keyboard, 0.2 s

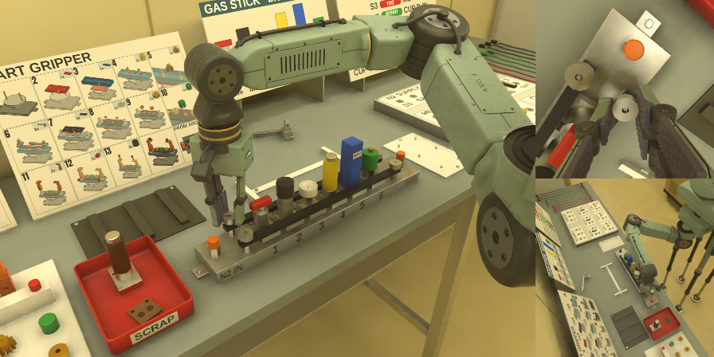R -82 451 586, 1 100 0, -95 1 32, 22. Base. Camera 526, -2 55 84, 100 4 0

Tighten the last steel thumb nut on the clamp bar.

> a1 e17 z10
